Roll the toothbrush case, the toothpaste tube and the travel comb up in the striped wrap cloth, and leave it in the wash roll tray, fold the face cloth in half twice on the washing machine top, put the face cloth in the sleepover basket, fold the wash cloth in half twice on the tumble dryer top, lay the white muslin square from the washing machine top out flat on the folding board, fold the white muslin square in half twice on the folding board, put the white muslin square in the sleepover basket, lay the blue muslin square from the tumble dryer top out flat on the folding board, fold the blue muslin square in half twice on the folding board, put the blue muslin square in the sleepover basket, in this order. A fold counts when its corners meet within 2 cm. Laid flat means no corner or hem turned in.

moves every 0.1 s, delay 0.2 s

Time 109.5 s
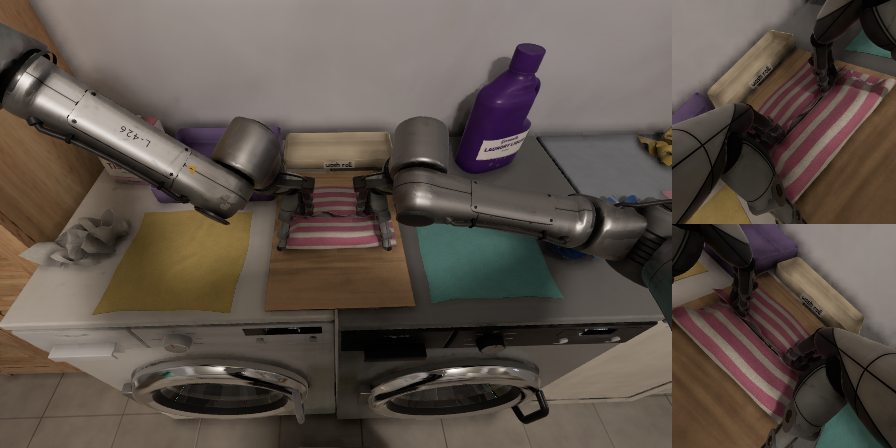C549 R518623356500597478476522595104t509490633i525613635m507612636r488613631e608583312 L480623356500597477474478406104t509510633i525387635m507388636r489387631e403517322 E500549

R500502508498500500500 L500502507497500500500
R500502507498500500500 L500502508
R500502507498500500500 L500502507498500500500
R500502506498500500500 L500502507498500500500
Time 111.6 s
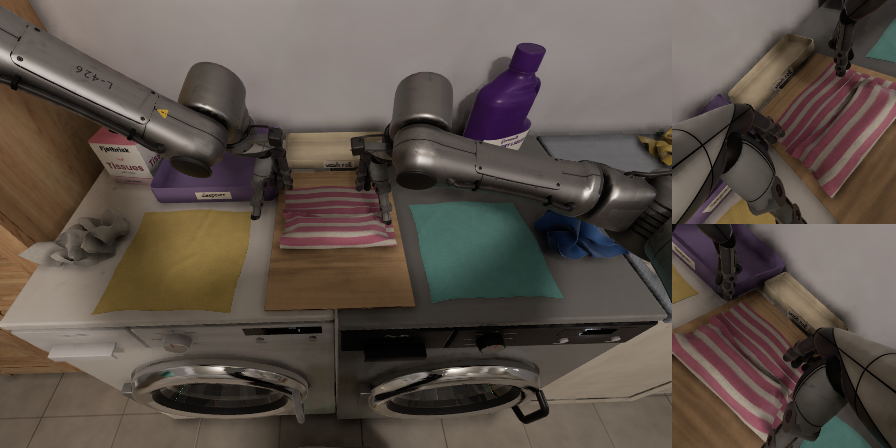C549 R517610360499598481478518596104t509490633i525613635m507612636r488614631e606575316 L467610362500597474473475407104t509510633i525387635m507388636r489387631e397504313 E500549

R492494479514503500500 L468494489504501501500e467507477
R493494479514503501500 L468493489504501501500e472504476
R493495479514504501500 L469493489504501501500e474503475
R493495479514504500500 L469493489504502501500e472507473
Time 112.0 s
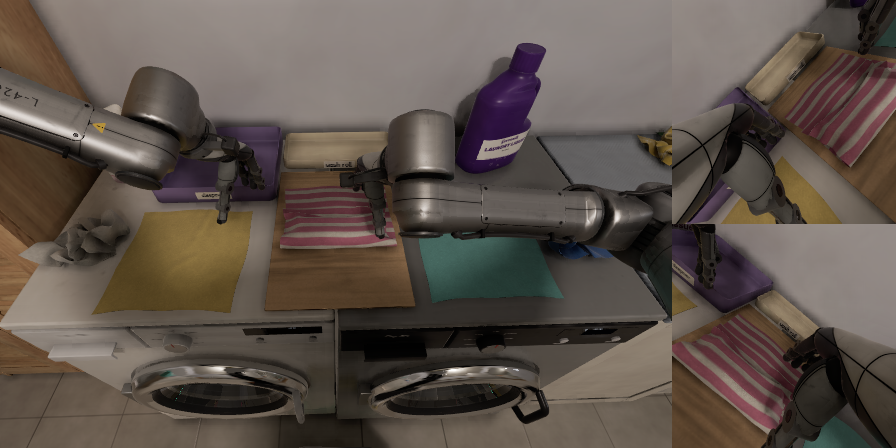C549 R515607353498600502484498599104t509490633i525613635m507612636r488614631e606579315 L454607359499598481472481406104t509510633i525387635m507388636r489387631e382507303 E500549

R492495479514503500500 L469494489505502501500e471512471
R493496480513503500500 L470495490504501500500
R496497487508502500500 L482496493502500500500
R499499495
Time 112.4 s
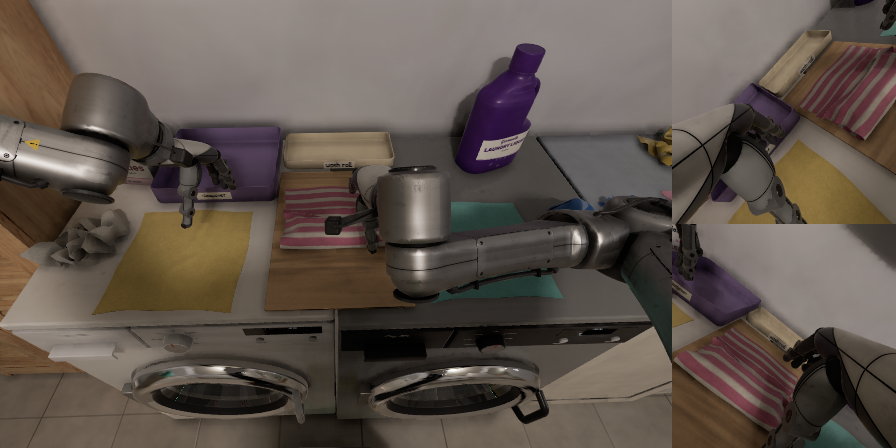C549 R511605345497597523489477597104t509490633i525613635m507612636r488614631e601585315 L440605355497599488470488405104t509510633i525387635m507388636r489387631e369510290 E500549

L502499500
hold
hold
L500499498
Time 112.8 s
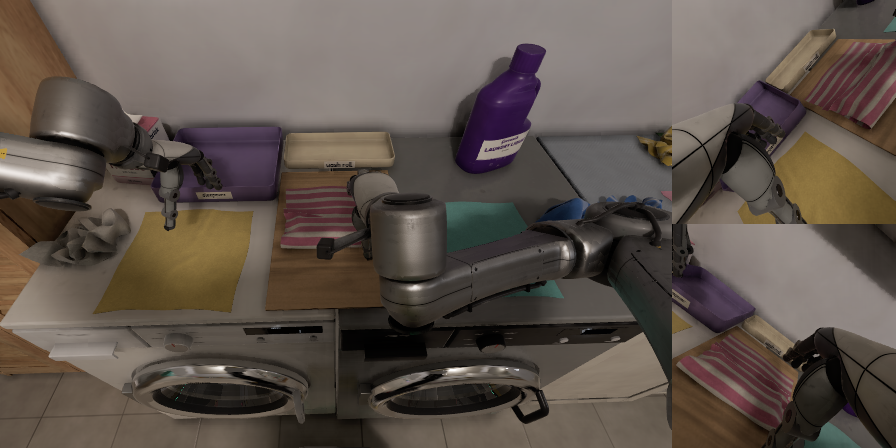C549 R510604343497595530491470595104t509490633i525613635m507612636r488614631e599587316 L436604354498599490470489405104t509510633i525387635m507388636r489387631e365511286 E500549

hold
R500499498 L501498498
R501499498
hold
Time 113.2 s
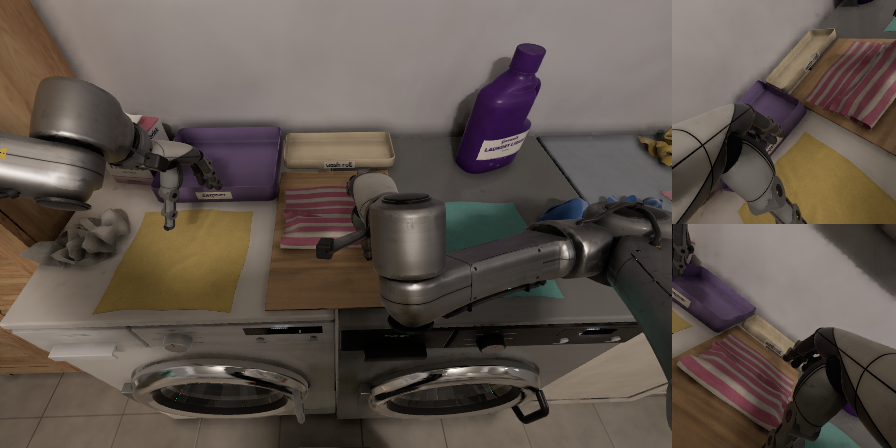C549 R510604343497596530491470595104t509490633i525613635m507612636r488614631e599587316 L436604354498599490470489405104t509510633i525387635m507388636r489387631e366511286 E500549

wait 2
Rt500503501i500502499m500501500
Rt503524505i501514494m500510499r500503500
Rt510562501i503529483m499524494r498515495
Rt517592482i503535475m499540484r496523490
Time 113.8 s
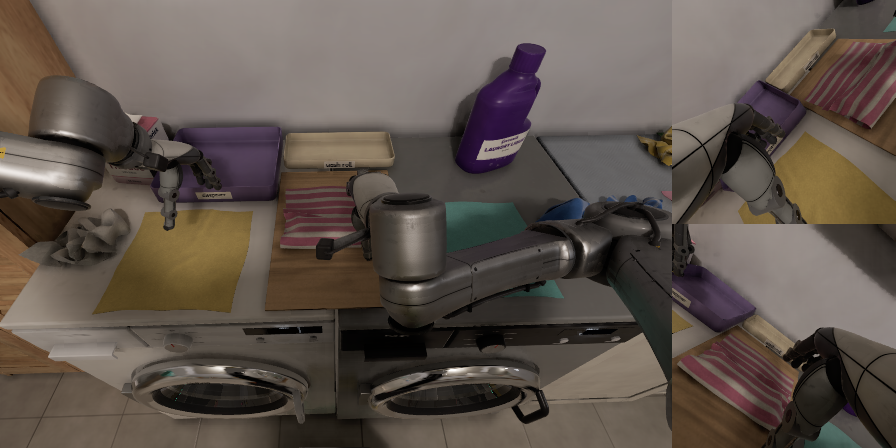C549 R510604342497596529491470595104t509491633i525613634m507612636r488614631e599587316 L436603353497599489470489405104t509510633i525387635m507388636r489387631e365510285 E500549

Rt517584468i502523481m498535482r494533480
Rm499523485r495528480
Ri501506493m499512489
Rt503510489m500507493r498506494
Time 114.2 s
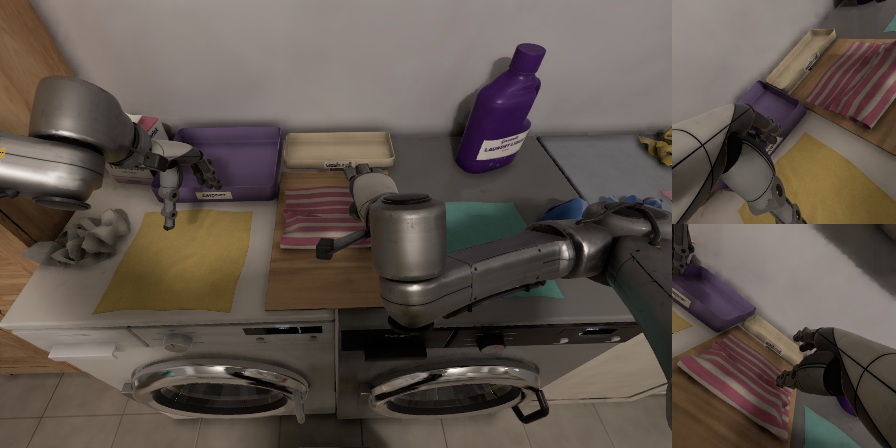C549 R510604342497596529491470595055t524579623i528649611m505652622r484639620e599587316 L436603353497599489470489405104t509510633i525387635m507388636r489387631e365510285 E500549

Rr499501498
Rt500501498i500499501m500501499
Rt495479519i499490511m500493507r501498502
Rt487442534i498478520m501477517r503488511
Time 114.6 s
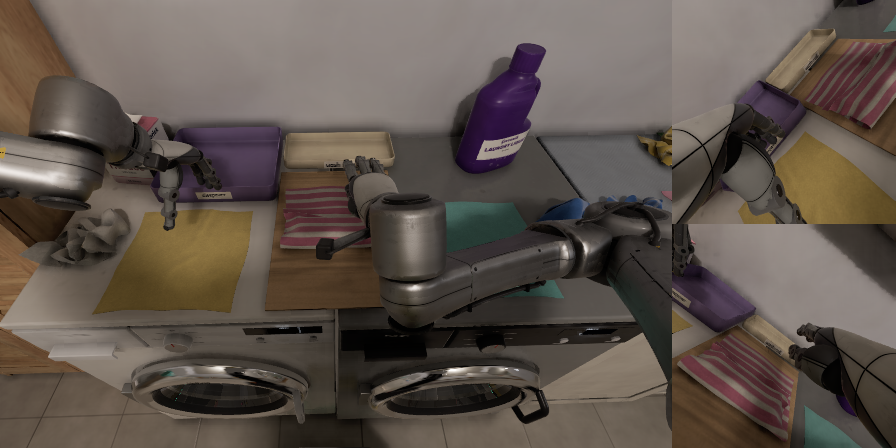C549 R510604342497596529491470595040t530604602i529655605m505665610r481656606e599587316 L436603353497599489470489405104t509510633i525387635m507388636r489387631e365510285 E500549

Rt482407530i497469523m502460522r506473520
Rt484410512i497471518m502464514r506470518
Rm501473508r504472513
Rt496473495i499489505m500486503r502483506
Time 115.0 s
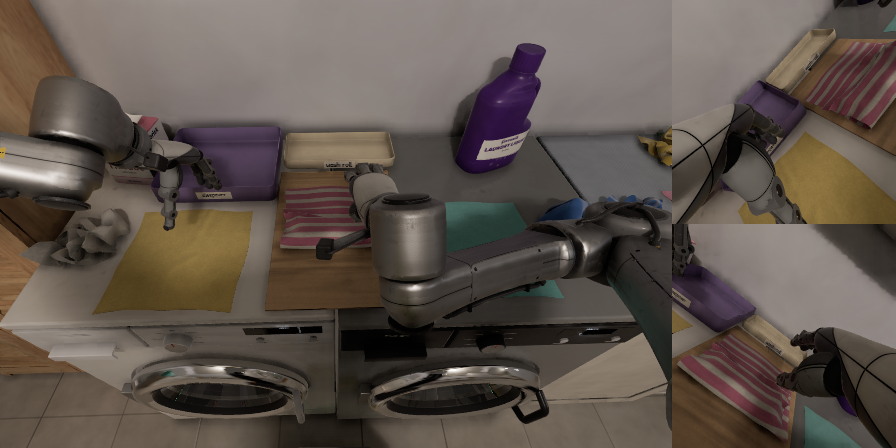C549 R510604342497596529491470595071t518550635i527633624m506641628r484642618e599587316 L436603353497599489470489405104t509510633i525387635m507388636r489387631e365510285 E500549

Rr501491503
hold
R498501503496501500500t500503501i500496501m500496500r500495501
R492505509490502500500t500506502i500497501m500499500
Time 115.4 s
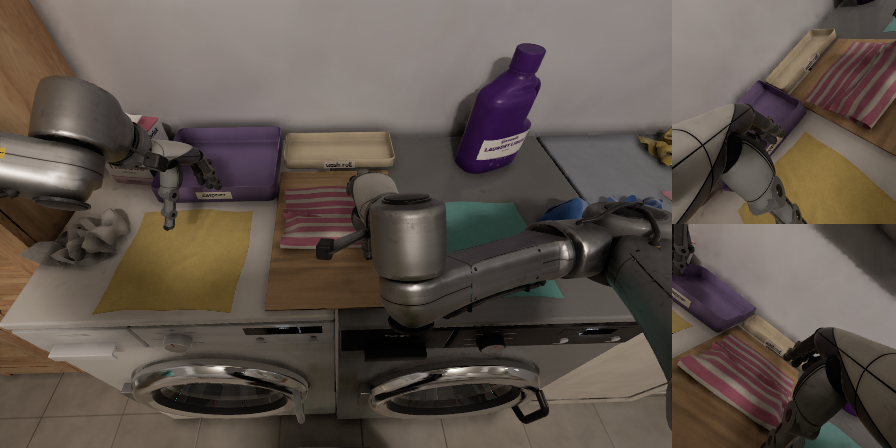C549 R510604342497596529491470595104t509491633i525613635m507613636r489614631e599587316 L436603353497599489470489405104t509510633i525387635m507388636r489387631e365510285 E500549

R488508513486502499500t500511502i500495501m500498500r500494500
R487509514484501499500t500502500i500498500m500498500r500498500e487495508
R487509514484501499500t500501499i500497500m500494500r500496500e488489510
R488509514484502500500t500499499i500497499m500496500r500495500e490483512
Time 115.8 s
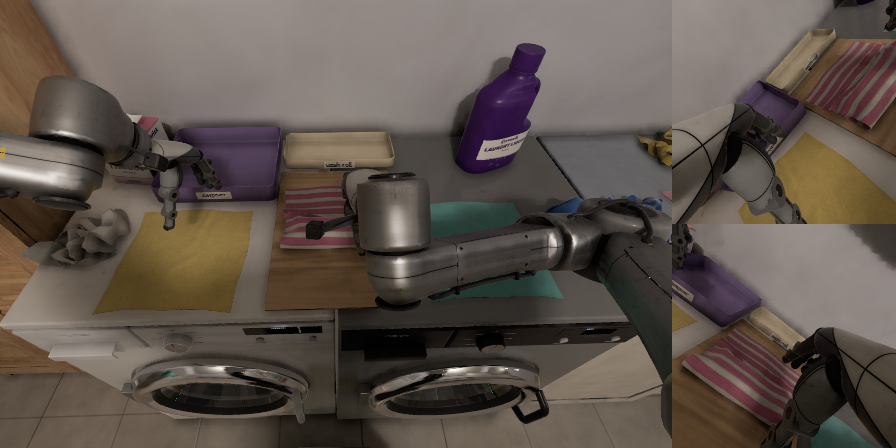C549 R507607346499598517493483598097t510496635i525609636m507611636r489609631e595587318 L436603354497599490470489405104t509510633i525387635m507388636r489387631e365510286 E500549

R489510513485502500500t500502500m500496500e490484511
R491511511486502500500t501503500i500497500m500495500r500495500e490492507
R494516509489501500500i500495500r500496500
R497522506493500500500t500503500m500495500
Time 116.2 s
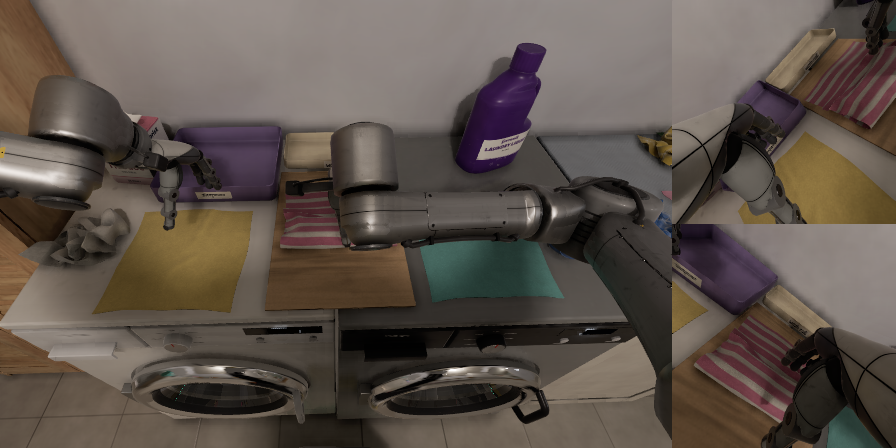C549 R502611351500600493495507600091t510498634i525604635m507606636r489603631e590581322 L436603353497599489470489405104t509510633i525387635m507388636r489387631e365510285 E500549

R500520502496500500500t501503500
Rt500504500i500499500m500499500
R502501499t500499500m500499500
Rt500498500
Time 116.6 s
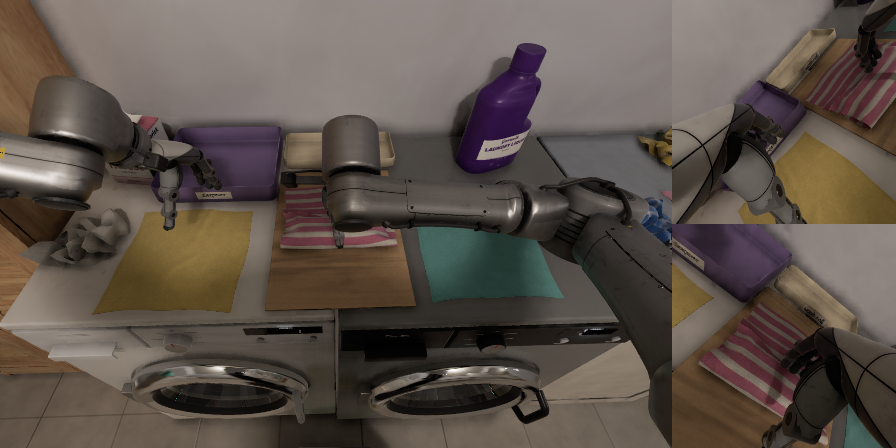C549 R500620353501598480496520598081t511502634i525599635m506600636r489599631e587583322 L436603353497599489470489405104t509510633i525387635m507388636r489387631e366510285 E500549

Rt500505500i500496500m500498500
Rt500499500i501500500m500500499
Rt499500500i501500500m500499500
R502500500i500502500m500501500
hold
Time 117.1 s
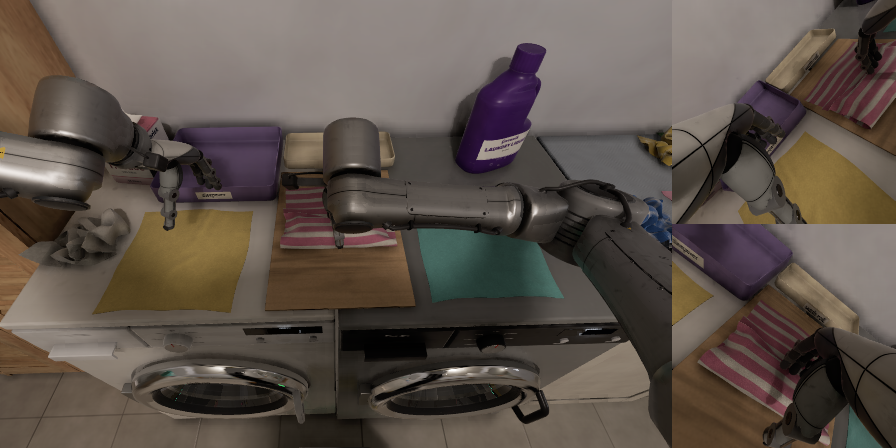C549 R500620353500598480496520598078t511504634i525597635m506598635r489599631e588583322 L436603353498599489470489405104t509510633i525387635m507388636r489387631e365510285 E500549

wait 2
R501500499
R501501499
R501502499
R501503499
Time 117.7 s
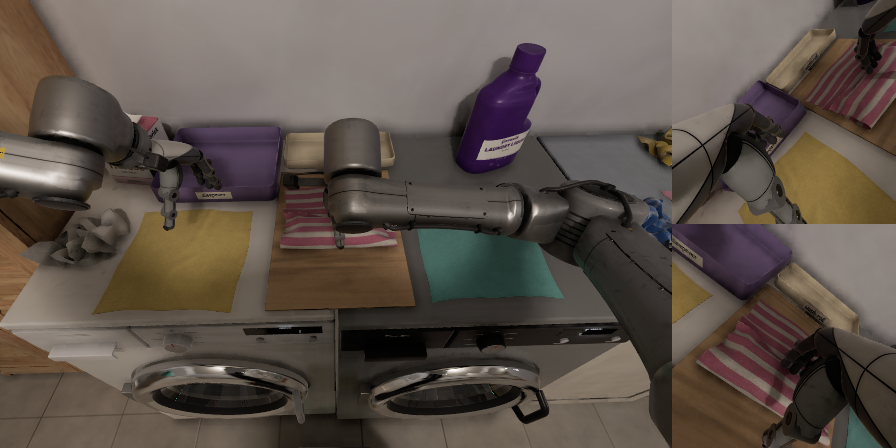C549 R500620354500598480496520598080t511503634i525598635m506599635r489599631e588584322 L436603353498599489470489405104t509510633i525387635m507388636r489387631e365510285 E500549

R501503499
R501502499
R501502499
R501502499
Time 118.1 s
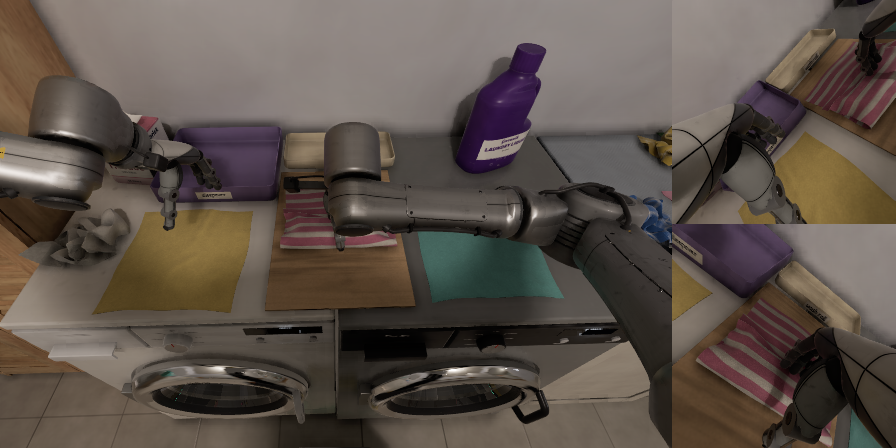C549 R500622354500598480496520598080t511503634i525598635m506599635r489599631e588584321 L436603353498599489470489405104t509510633i525387635m507388636r489387631e365510285 E500549

R501503498
R501503498
R501503499
R501499499
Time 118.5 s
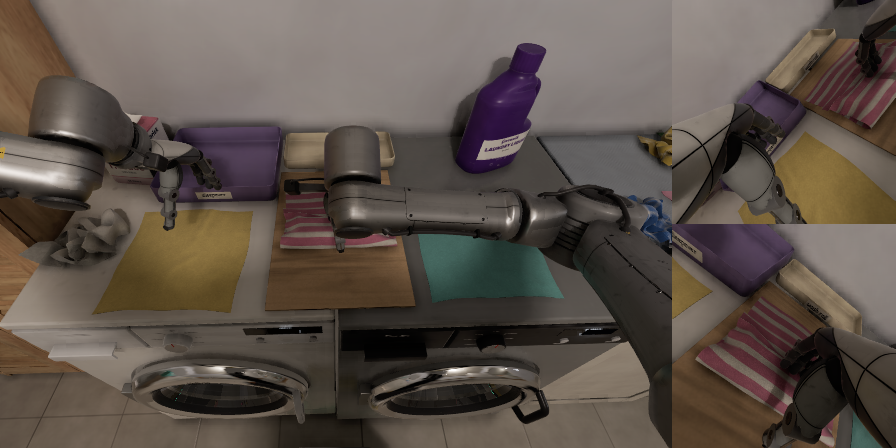C549 R500623354500598480496520598080t511503634i525598635m506599635r489599631e588585321 L436603353498599489470489405104t509510633i525387635m507388636r489387631e365510285 E500549

hold
hold
hold
hold
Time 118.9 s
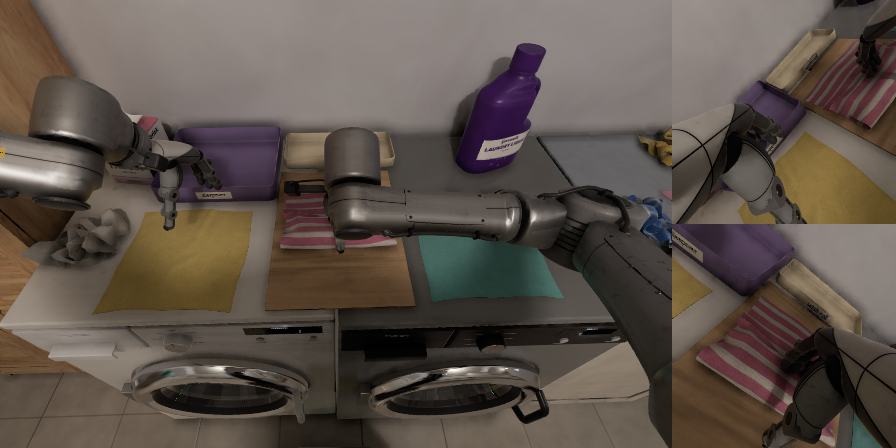C549 R500623354500598481496519598080t511503634i525598635m506599635r489599631e588585321 L436603353498599489470489405104t509510633i525387635m507388636r489387631e365510285 E500549

hold
R501499498
R501499497
R501500495
R501500494
R501500494
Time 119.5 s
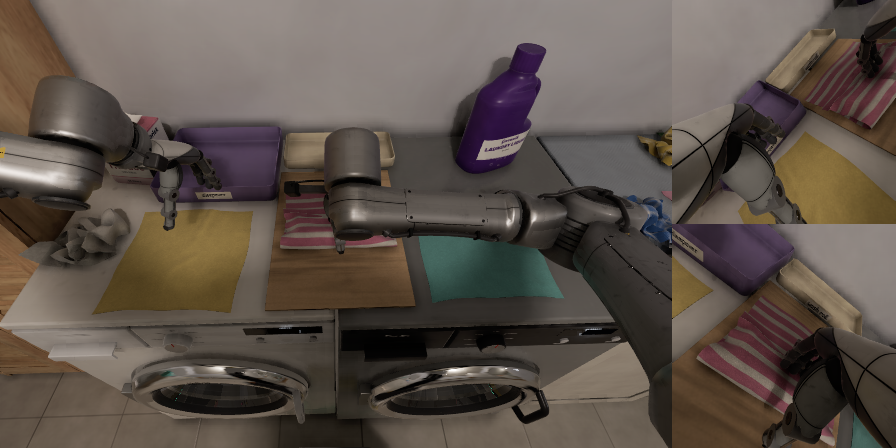C549 R500623353500598480496520598080t511503634i525598635m506599635r489599631e588585321 L436603353498599489470489405104t509510633i525387635m507388636r489387631e365510285 E500549

R501500494500500501500
R501499494
R501500494500500500500
R501500494
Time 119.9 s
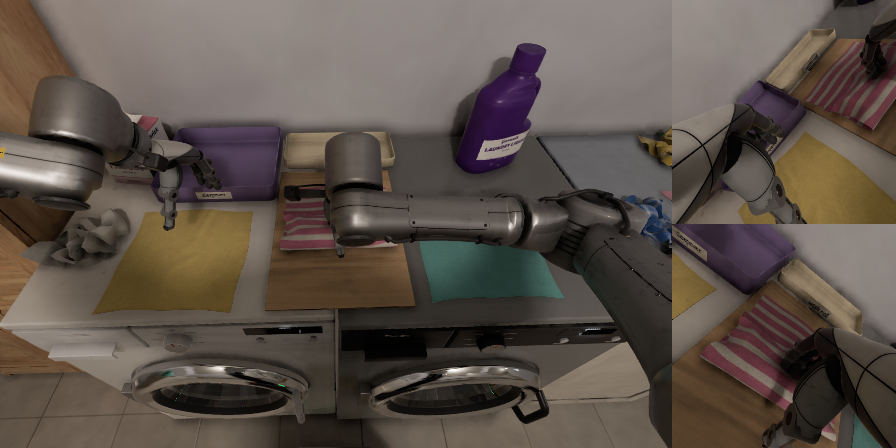C549 R500623351500598481496519598080t511503634i525598635m506599635r489599631e588586320 L436603353498599489470489405104t509510633i525387635m507388636r489387631e365510285 E500549

R501499494
R501500494
R501500495
R501499495
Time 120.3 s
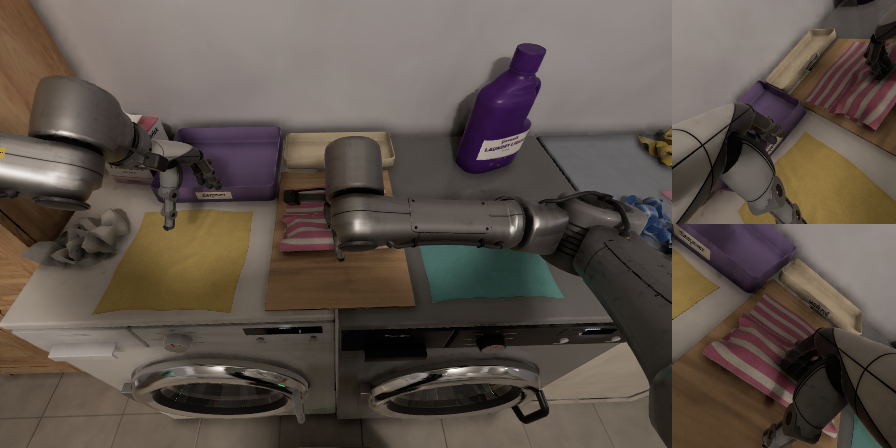C549 R500623349500598481496519598080t511503634i525598635m506599635r489599631e589587320 L436603353498599489470489405104t509510633i525387635m507388636r489387631e365510285 E500549

R501499494
R500500494
R500500494
R501499494
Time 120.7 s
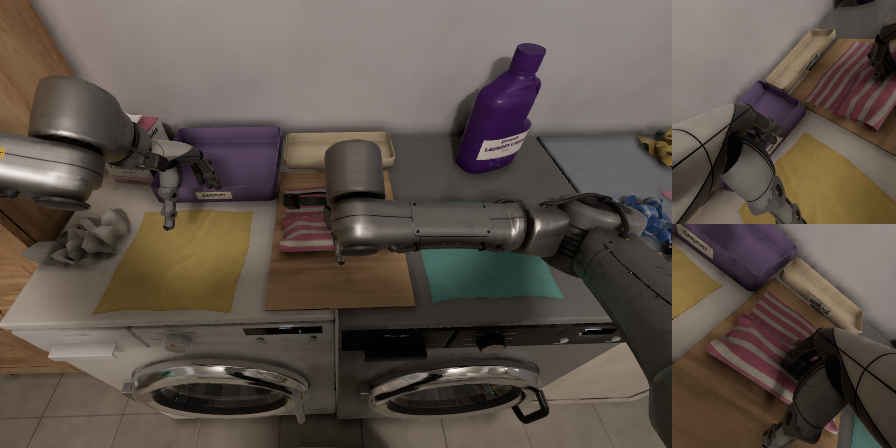C549 R500623347500598481496519598080t511503634i525599635m506599635r489599631e589587320 L436603353498599489470489405104t509510633i525387635m507388636r489387631e365510285 E500549

R501499494
R501500494
R501500494
R501500494
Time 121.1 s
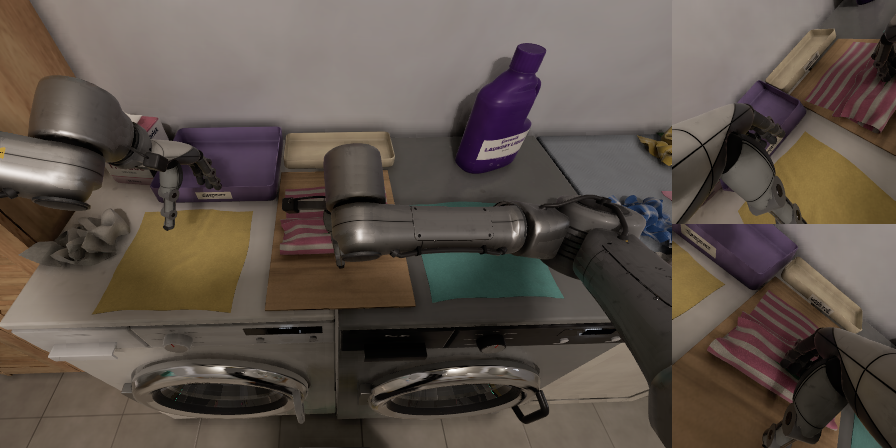C549 R500623345500598481496519598080t511503634i525599635m506599635r489599631e589588319 L436603353498599489470489405104t509510633i525387635m507388636r489387631e365510285 E500549

R501499494i500499500
R501499495
R501500496
R501500498i500499500
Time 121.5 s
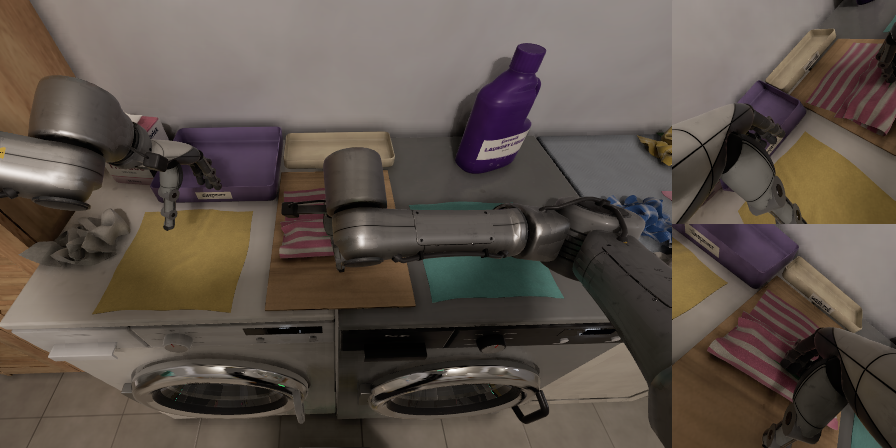C549 R500623343500598481496519598080t511503634i525599635m506599635r489599631e589589319 L436603353498599489470489405104t509510633i525387635m507388636r489387631e365510285 E500549

hold
hold
hold
hold
hold
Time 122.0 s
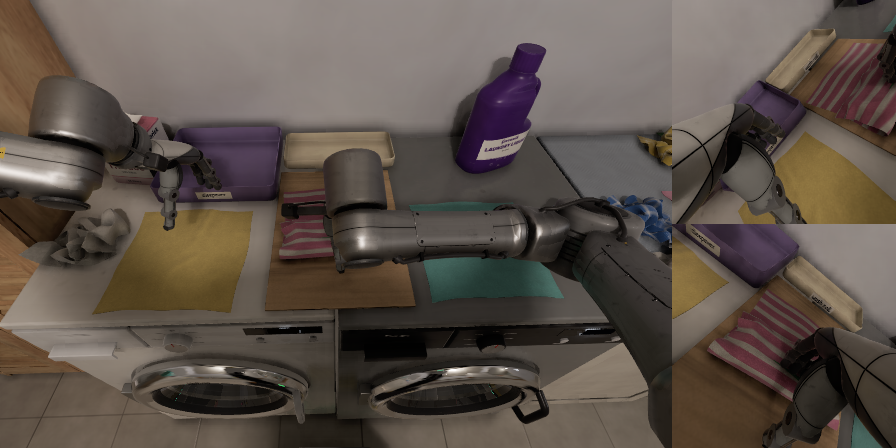C549 R500623343500598481496519598080t511503634i525599635m506599635r489599631e589589319 L436603353498599489470489405104t509510633i525387635m507388636r489387631e365510285 E500549

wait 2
R501491500t500499499i500500501m500501500r500501500e502487506
R501484502e503475510
R501484508i500501500e502477509
R501488513e501487505
R501492517501500500500e500491504
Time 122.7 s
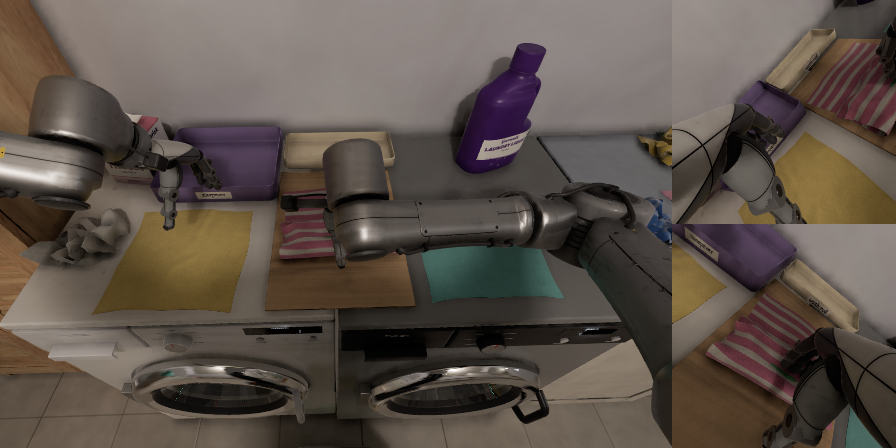C549 R500620343500598481496519598081t511502634i525599636m506600635r489600631e589584321 L436603353497599489470489405104t509510633i525387635m507388636r489387631e365511285 E500549

R501493519502500500500t500499500i500502500m500501500r500502500
R501498518502500500500t500498500i500502500m500502500
R502502518502500500500t500499500i500501500m500501500r500501500
R502505518503500500500t500497500i500503500m500503500r500503500
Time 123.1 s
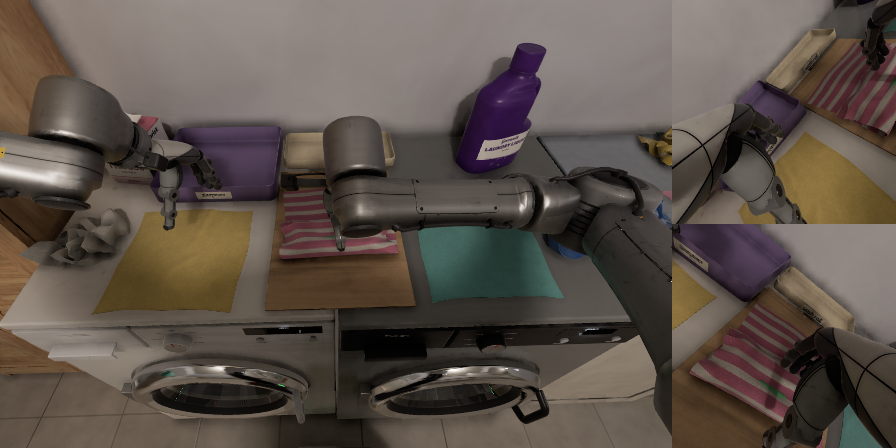C549 R500617351500598482496518598083t511501633i525601636m506600635r489601631e589579323 L436603353497599489470489405104t509510633i525387635m507388636r489387631e365510285 E500549

R501505516503500501500
R501503509i500502500
hold
R501499499501500500500
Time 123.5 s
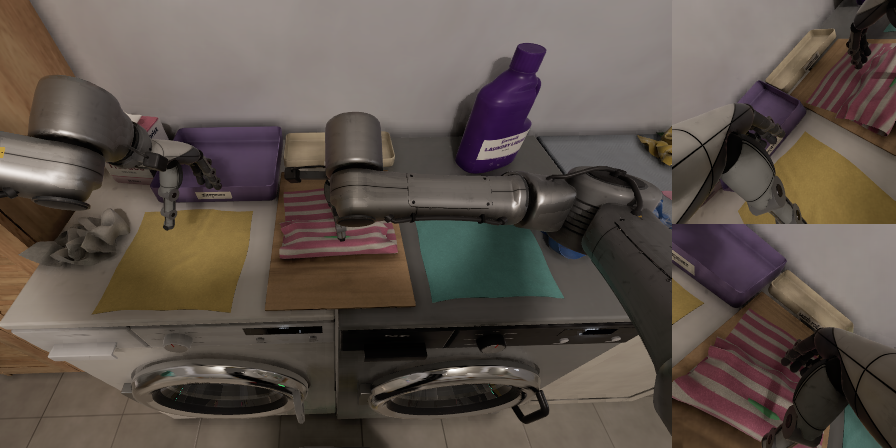C549 R501619359500599484496516599089t510498633i525604636m506603635r489604631e589579323 L436603353497599489470489405104t509510633i525387635m507388636r489387631e365510285 E500549

hold
R501500499500500500500
R500505500498500500500
R500510500497500500500
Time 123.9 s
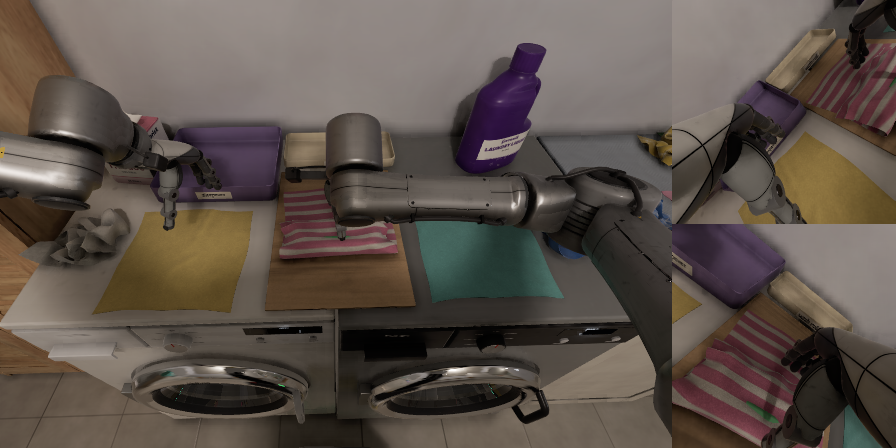C549 R501619359500599485496515599090t510498633i525604636m506604635r489604631e589579323 L436603353498599489470489405104t509510633i525387635m507388636r489387631e365510285 E500549

R499512501496500500500
R499512500496500500500
R500511496
R501509492
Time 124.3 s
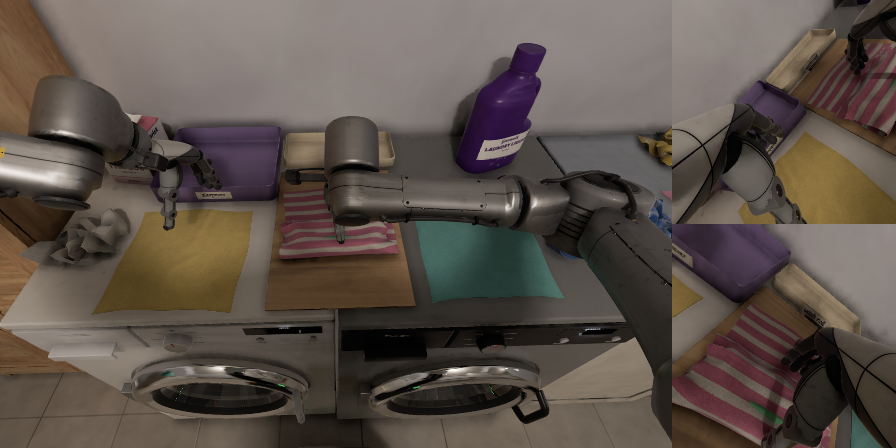C549 R500623359500598480495520598090t510498633i525604636m506604635r489604631e588580323 L436603353497599489470489405104t509510633i525387635m507388636r489387631e365510285 E500549

R501505493
hold
hold
hold
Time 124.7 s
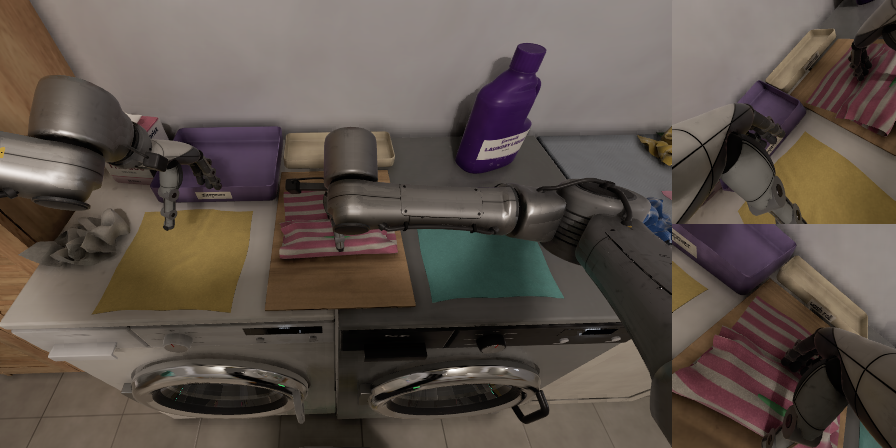C549 R500627357500598479495521598090t510498633i525604636m506604635r489604631e588583322 L436603353497599489470489405104t509510633i525387635m507388636r489387631e365510285 E500549

R501499497
R501499494
R501499492
R501499492499500500500
R501499492
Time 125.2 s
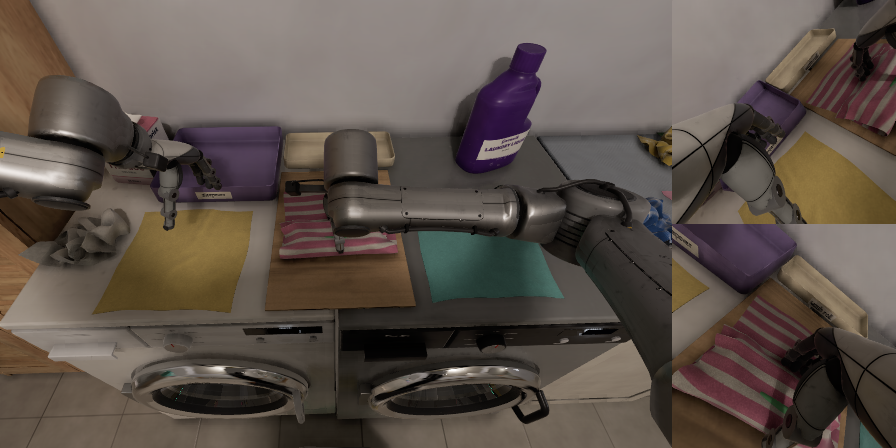C549 R500627356500598479496521598090t510498633i525604636m506604635r489604631e588583322 L436603353498599489470489405104t509510633i525387635m507388636r489387631e365510285 E500549

R500499492
R500499492
R500499492
R501499492
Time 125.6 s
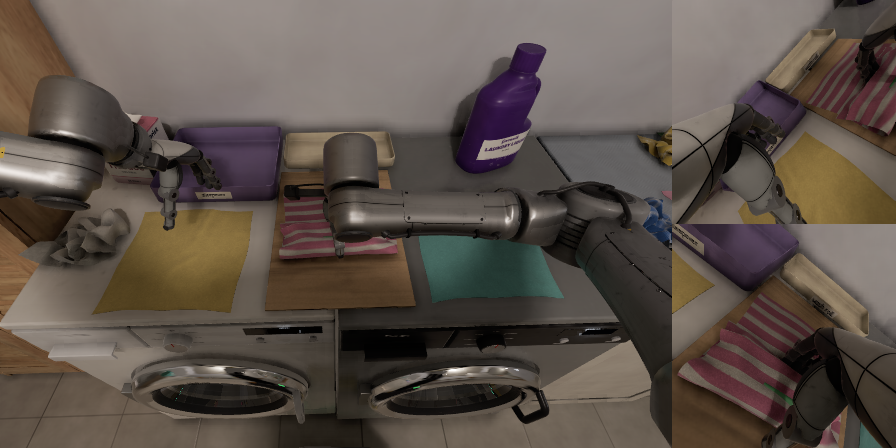C549 R500627353500598478496522598090t510498633i525604636m506604635r489604631e588584321 L436603353498599489470489405104t509510633i525387635m507388636r489387631e365510285 E500549

R501499493
R501499493e502498500
R501499492
R501499492
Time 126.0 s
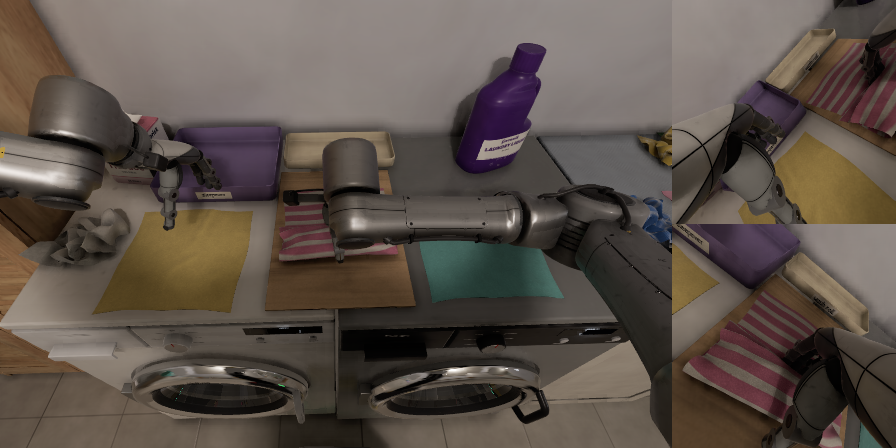C549 R500627350500598478496522598090t510498633i525604636m506604635r489604631e588585321 L436603353498599489470489405104t509510633i525387635m507388636r489387631e365510285 E500549

R501499492
R500499492
R500499493
R500499495
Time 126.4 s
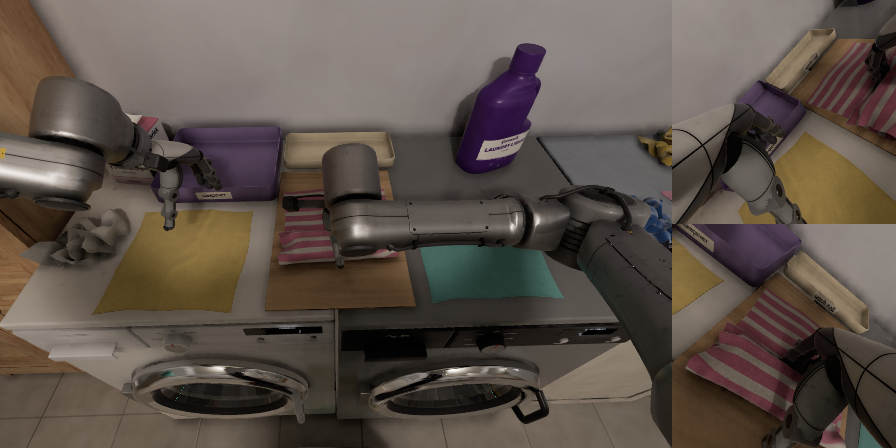C549 R500627347500598478496522598090t510498633i525604636m506604635r489604631e589585321 L436604353498599489470489405104t509510633i525387635m507388636r489387631e365511285 E500549

hold
Rm500499500
hold
Rt500499500i500501500m500501500r500501500
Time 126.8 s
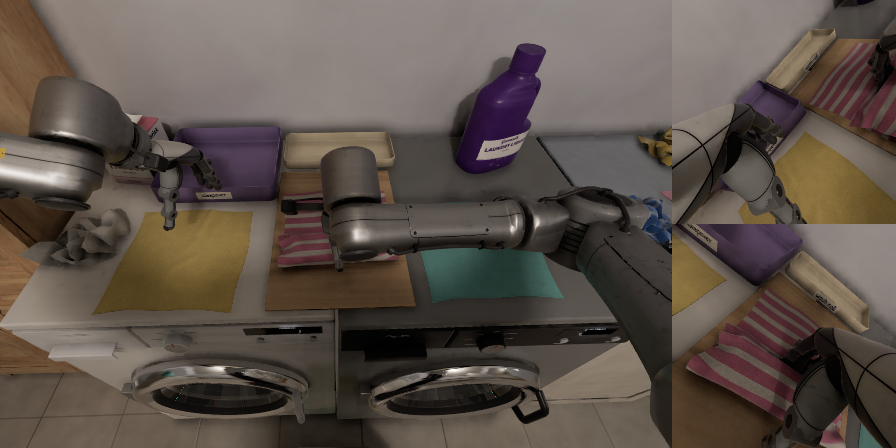C549 R499627346500598478496522598090t510498633i525604636m506604635r489604631e589585321 L436604353498599489470489405104t509510633i525387635m507388636r489387631e365510285 E500549

R502500500504499501500
R503500502508498501500
R504501501510498500500i500501500m500501500r500501500
R502501499510499500500
R501502498510500500500
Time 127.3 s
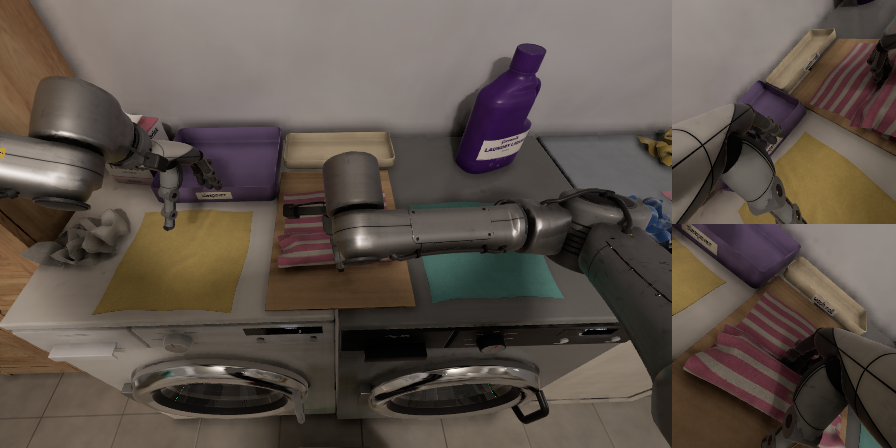C549 R500627347500599484494516598092t510497633i525605636m506605635r489605631e590586320 L436604353498599489470489405104t509510633i525387635m507388636r489387631e365510285 E500549

R500501497510500500500i500499500
R500501497510500500500
R500502497510500501500m500499500
R500502496510500501500
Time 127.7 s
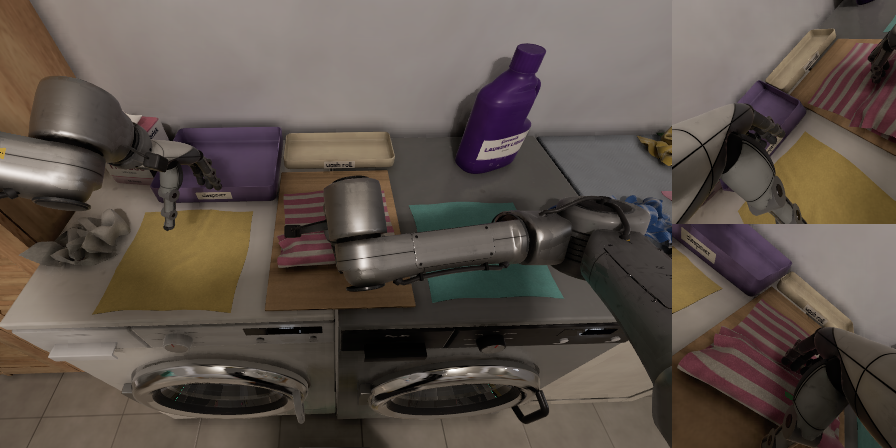C549 R500628347500600498493502600092t510497633i525606636m507606635r489606631e590588319 L436604353498599489470489405104t509510633i525387635m507388636r489387631e365510285 E500549

R500502496510500500500r500499500e499503499
Re499501500
R501500499502500500500
hold
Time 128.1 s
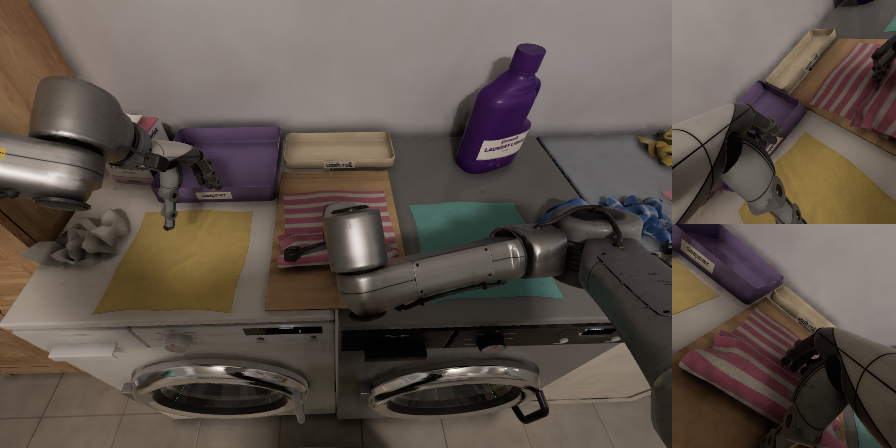C549 R500628347500599513493487599092t510497633i525605636m506605635r489606631e590590318 L436604353497599489470489405104t509510633i525387635m507388636r489387631e365510285 E500549

hold
Rt501504501i500499500m500498500r500499500
R501500499t500503501m500499500r500496500
Rt500507501i500498500m500499500
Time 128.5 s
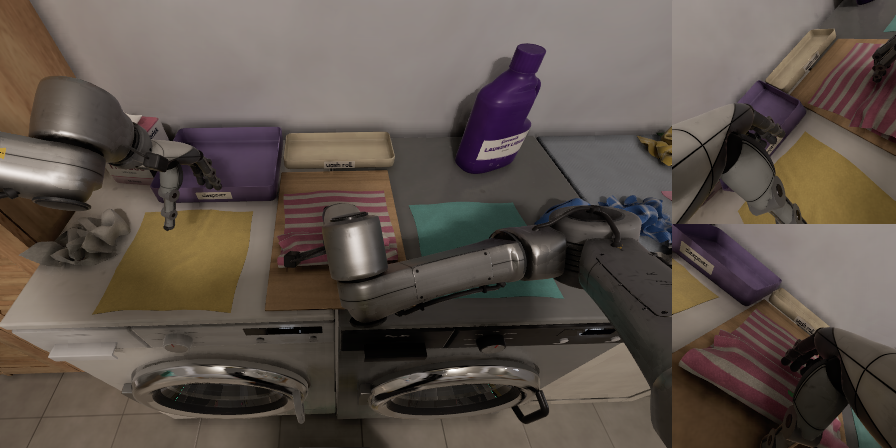C549 R500629347500599515493485599091t510497633i525605636m506605635r489605631e590591317 L436604353497599489470489405104t509510633i525387635m507388636r489387631e365510285 E500549

Rt500501500i500499500m500499500r500499500
Rt500498500r500499500
Rt500502500i500498500m500498500
Rt500499500i500499500
hold
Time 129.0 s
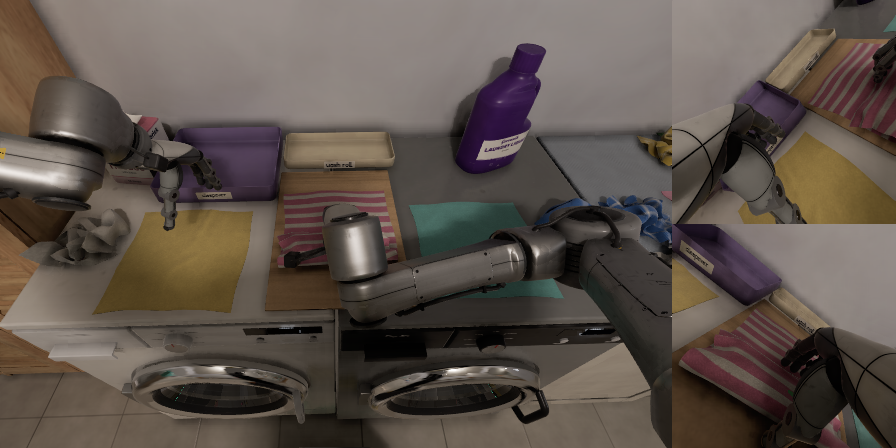C549 R500629347500599515493485599084t511502634i525602636m506602635r489601631e590591317 L436604353498599489470489405104t509510633i525387635m507388636r489387631e365511285 E500549

Rt500504500i500497500m500498500r500497500
Rt500501500i500498500m500497500
R501500500t500502500i500496500m500496500
Ri500499500m500499500
Rt500505500i500497500m500499500
Rt500500499i500499500m500499500
Rt500499500
Rt500504500i500496500m500496500r500494500
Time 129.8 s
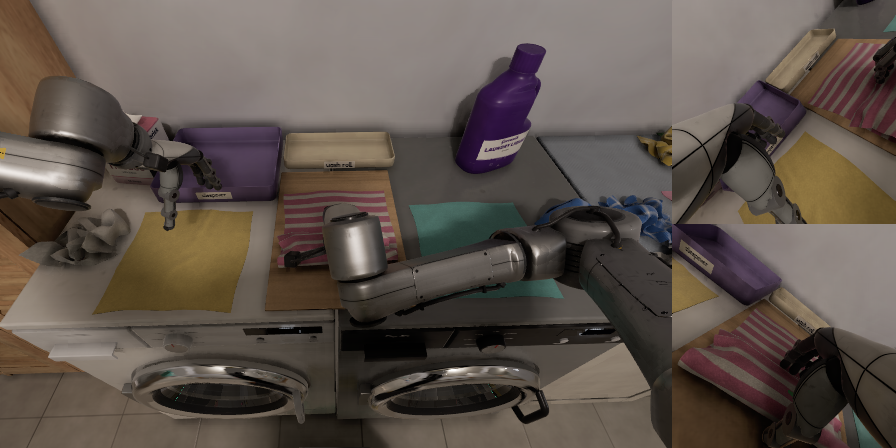C549 R500629347500599515493485599076t511506634i525597636m506598635r489598631e590591317 L436604353498599489470489405104t509510633i525387635m507388636r489387631e365510285 E500549

Rt500502500i500499500m500498500r500498500
Rt501503500i500498500m500497500r500498500
Rt500502500i500497500r500496500
Rt500500499i500499500r500499500
Rt500502500i500499500r500498500
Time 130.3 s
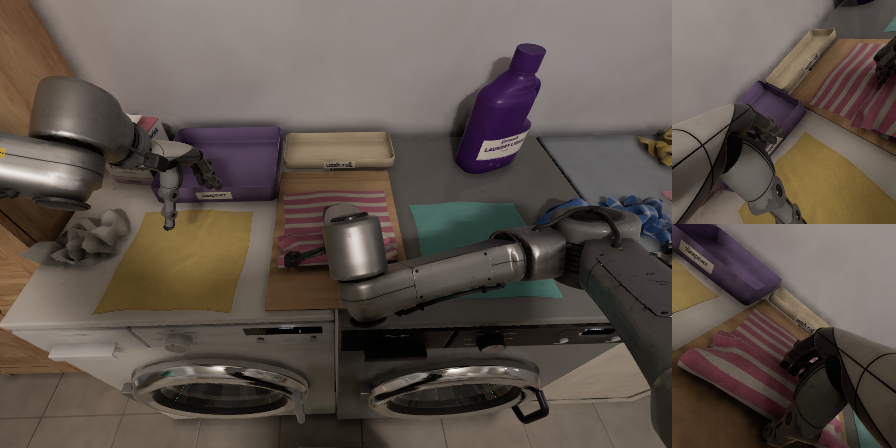C549 R500629347500599515493485599072t511507634i525595636m506595635r489595631e590591317 L436604353498599489470489405104t509510633i525387635m507388636r489387631e365510285 E500549

R501500499t500507500i500496500m500497500r500496500
Rt500503500i500497500r500498500
Rt500503500i500499500m500499500r500497500
Rt500507500i500496500m500497500r500496500
